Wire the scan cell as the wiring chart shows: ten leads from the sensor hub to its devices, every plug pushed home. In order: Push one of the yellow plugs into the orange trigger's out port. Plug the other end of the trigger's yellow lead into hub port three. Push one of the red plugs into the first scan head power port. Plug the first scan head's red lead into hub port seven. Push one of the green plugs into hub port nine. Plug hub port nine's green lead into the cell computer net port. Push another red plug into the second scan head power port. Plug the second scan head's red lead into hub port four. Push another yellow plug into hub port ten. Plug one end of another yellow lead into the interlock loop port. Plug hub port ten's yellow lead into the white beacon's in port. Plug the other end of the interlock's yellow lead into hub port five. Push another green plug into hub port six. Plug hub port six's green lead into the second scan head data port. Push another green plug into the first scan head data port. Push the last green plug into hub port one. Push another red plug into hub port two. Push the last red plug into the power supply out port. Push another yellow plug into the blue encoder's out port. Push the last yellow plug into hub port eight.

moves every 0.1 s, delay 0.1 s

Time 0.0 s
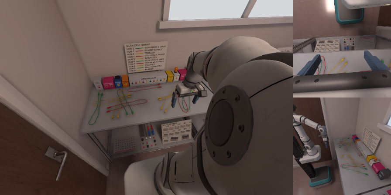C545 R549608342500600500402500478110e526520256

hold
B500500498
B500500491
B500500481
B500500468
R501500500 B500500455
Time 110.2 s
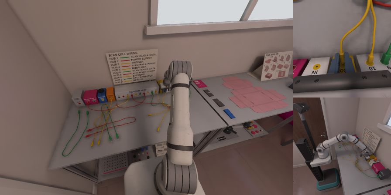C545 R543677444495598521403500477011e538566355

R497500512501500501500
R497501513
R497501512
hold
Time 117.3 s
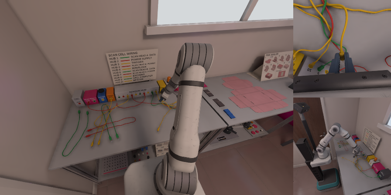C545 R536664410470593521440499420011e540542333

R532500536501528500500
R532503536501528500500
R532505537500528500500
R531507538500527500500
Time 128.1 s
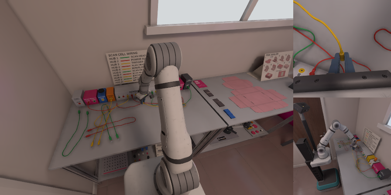C545 R490666401491599510425500434011e512542332

R482507530508528505500
R482508530509526504500
R482512531510520504500
R483515531510513504500
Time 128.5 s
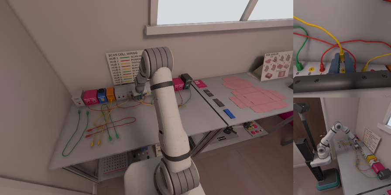C545 R483669414492596526405500469011e507548337

R488516524507507502500
R493514516504502501500
R497509507
hold
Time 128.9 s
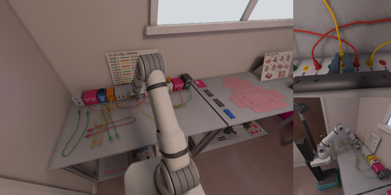C545 R478676423492593535403500477011e504554342

hold
hold
R500499504
R500499507
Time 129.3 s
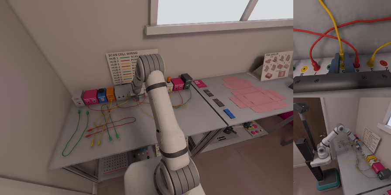C545 R478676424491593535403500477011e504554342

R499500508
R498500508
R498499507
R499499507
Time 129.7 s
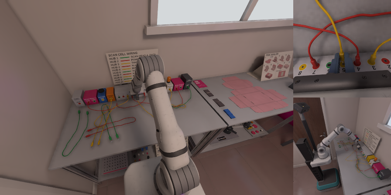C545 R477676427491593535403500477011e504556344

R498500509
R498499512501501500500
R498499513
R498499512
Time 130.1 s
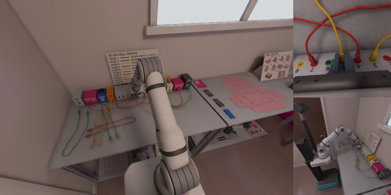C545 R476676430492594534403500477011e503558346

R498499511
hold
R500499503
R501499498
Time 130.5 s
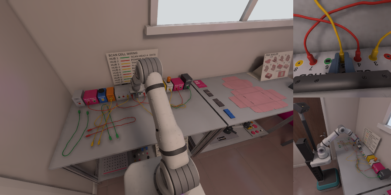C545 R476676432492594533403500477011e503559346

hold
R501499498
hold
hold
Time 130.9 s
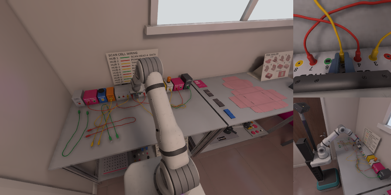C545 R476676431492593535403500477011e503558345

R501499498500500500517
hold
hold
R501499499
hold
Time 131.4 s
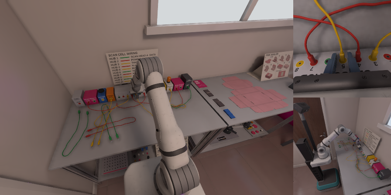C545 R476676431492593535403500477028e503558345

hold
R498494498
R494485495
R480478490500499500500
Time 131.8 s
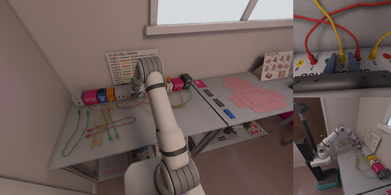C545 R475673430492593535403500477028e503556343

R462475484501497500500
R448478480501495500500
R442484478501494500500
R440489479501494501500
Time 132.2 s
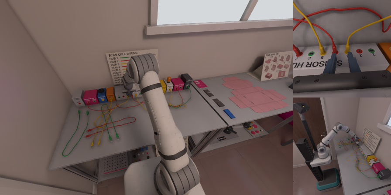C545 R455664422489593536404500471028e495552336

R440493479501494501500
R439496479501493501500
R439497480502493501500
R439498480502494501500
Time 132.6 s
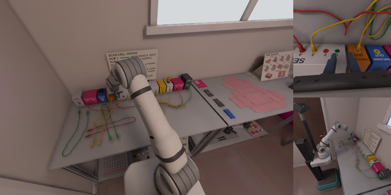C545 R429662413485592537407500462028e483554331

R439500479501494501500
R439501480501494501500
R439503480501494501500
R439504480502493501500
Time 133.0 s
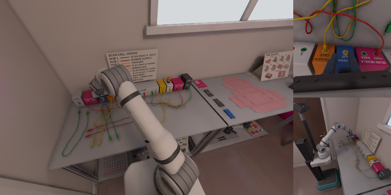C545 R402662404481591537411500454028e470561327

R439505480502493501500
R439506480501494501500
R439507481501494501500
R441510481502493502500
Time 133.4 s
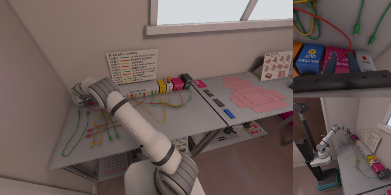C545 R375665396477590537416500446028e457575323

R445513482502493502500
R457514486501495501500
R473513492
R487509496500499501500
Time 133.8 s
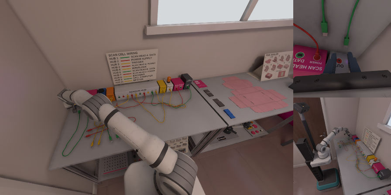C545 R357671390474589536420501440028e448591321

hold
R499500500
hold
hold
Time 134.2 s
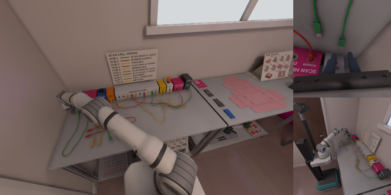C545 R355672389473589536420500440028e447593321

R500504500500501500500
R500508499
R500515499500501500500
R500518500500502501500
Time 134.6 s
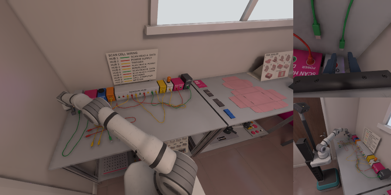C545 R355676389473589536419500441028e447595321

R500520500
R500519500
R500514500
R500509500
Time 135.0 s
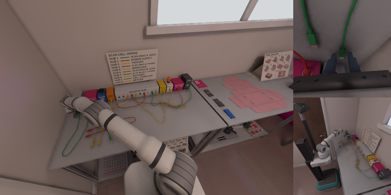C545 R355683389473589537419499442028e446600321

hold
hold
R500500500500500500472
hold
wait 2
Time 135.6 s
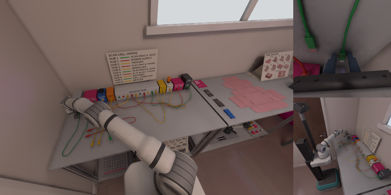C545 R355684389473589537419499442024e445601321

hold
hold
hold
hold
R504489500
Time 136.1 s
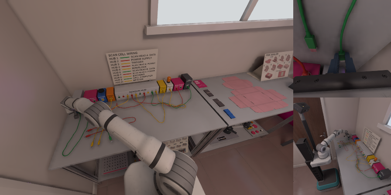C545 R355684389473589537419499442014e445601321

R510478502
R527470506500502500500
R543470510500504500500
R554473513500505500500
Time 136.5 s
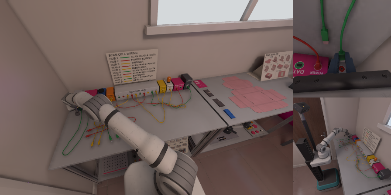C545 R366673392474589538417499444014e452583322

R559479515500505499500
R561486515500506499500
R562490515500506499500
R563492515500506500500
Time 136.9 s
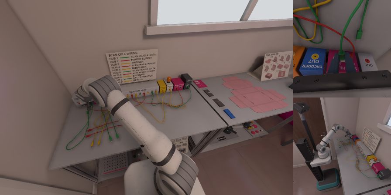C545 R392667398477589540413500451014e465564324

R562493516500506500500
R562495516500506499500
R562497516500506499500
R563499517500506500500
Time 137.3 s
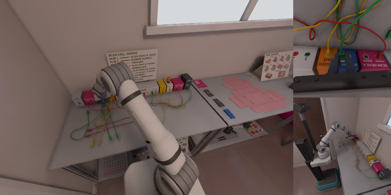C545 R419664405481589542409500459014e479553326

R563500517500506500500
R562502517500506500500
R562503517500506499500
R562504517500506499500
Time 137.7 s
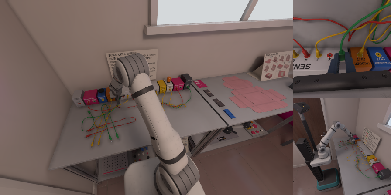C545 R446665412484589544406499467014e491548330

R562505518501506500500
R561508519501506500500
R560511520500505500500
R555514519500503499500
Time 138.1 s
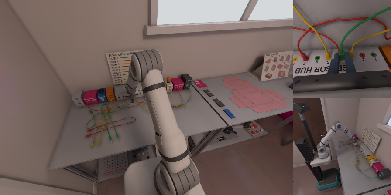C545 R473669420487588545403499475014e503548335

R547516519500502499500
R530515515
R515513510
R505508505
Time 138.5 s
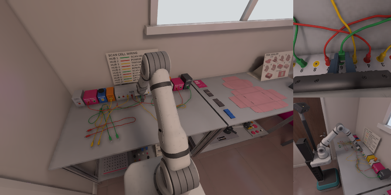C545 R487675427489588545403500477014e509552342

hold
hold
hold
hold
R500499503
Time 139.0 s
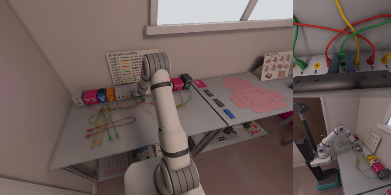C545 R487676427489588546403500477014e509553342

R499499505501500501500
R498499506
R498499507
R498500507
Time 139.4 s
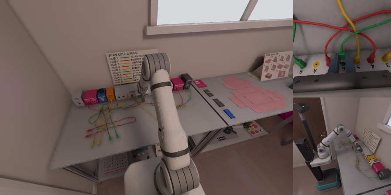C545 R487676430488588546403499477014e509554343

R498500508
R498500509
R498499510
R498499511
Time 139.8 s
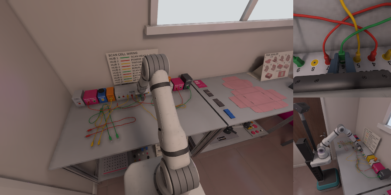C545 R486676433489588546403499477014e509556345

R497500513
hold
hold
R500500503
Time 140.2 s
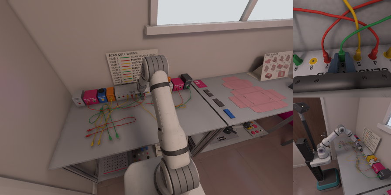C545 R485676435489589545403499477014e509557346

R501500499
R501499498
hold
hold
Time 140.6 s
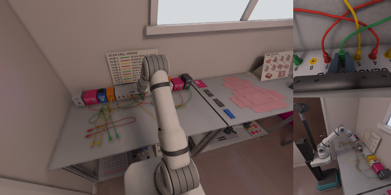C545 R486676434488588546403499477014e509556345

R501499498500501500514
hold
hold
hold
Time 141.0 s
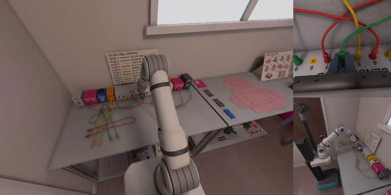C545 R486676434489588546403499477014e509556345

hold
hold
hold
hold
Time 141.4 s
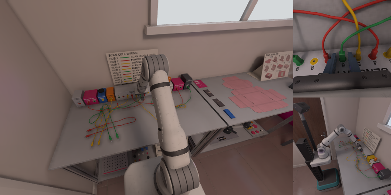C545 R486676433489588546403499478028e509556345

R498495498
R495485496
R485477490499500500500
R469473482498500499500
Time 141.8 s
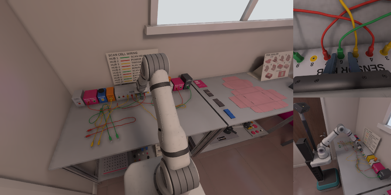C545 R483670431489588546403499478028e508552341

R455476476498500499500
R448483474498501499500
R446490474497501500500
R444493475497501500500
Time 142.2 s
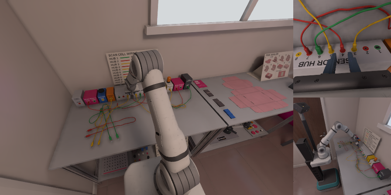C545 R462662421490590543402499479028e498548333

R444496474497501499500
R444500474497501499500
R444502474497500500500
R444504475497500500500
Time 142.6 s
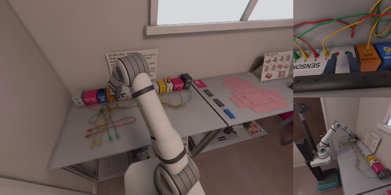C545 R437662409492592539402500480028e486550328

R444506475497501500500
R444508475497501500500
R446511476
R449514478498501500500
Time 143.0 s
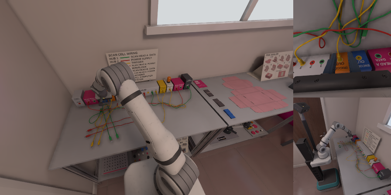C545 R413665399493593536402500481028e472557324

R460515482498501500500
R476515489498500500500
R489511495
hold
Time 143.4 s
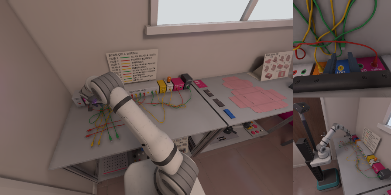C545 R401672393494594533402500482028e464565324

hold
hold
hold
hold
R500498494500501500495
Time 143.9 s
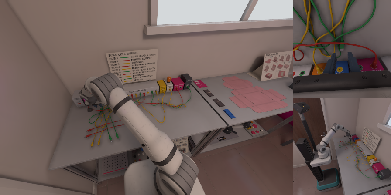C545 R401672393493594533402500482028e464565324

R501497487
R502497479500504500500
R502499473500506500500
R501506473500506500500
